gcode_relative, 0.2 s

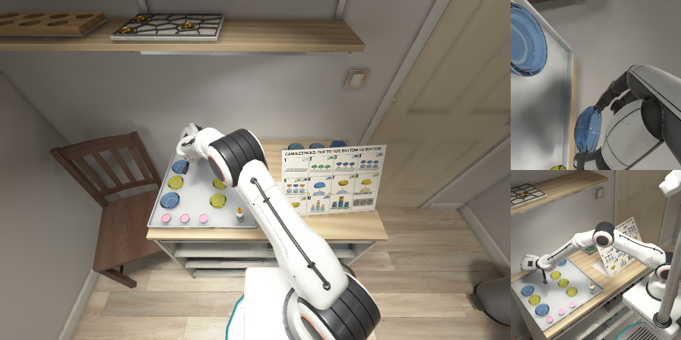R 805 426 92, 60 -36 -71, 62 78 13, 55, tips 22 14 177, 21 116 178, 10 63 89, -15 60 80, -31 60 73. Base. Head 0 50. Camera 19 159 828, 64 0 -77, 0 -100 0

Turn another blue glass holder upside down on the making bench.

G91 G1 X6.5 Y-4.6 Z8.4 A4.7 B-0.8 C-6.2 S39.6
